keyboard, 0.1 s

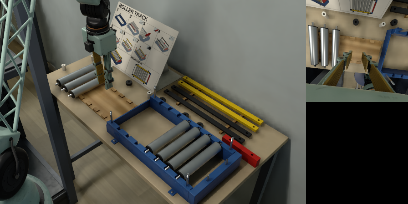R -204 876 1159, 1 100 -2, 68 -2 -73, 43. Camera 990, 0 65 76, 100 0 0

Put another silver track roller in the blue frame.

> a16 f3 w16
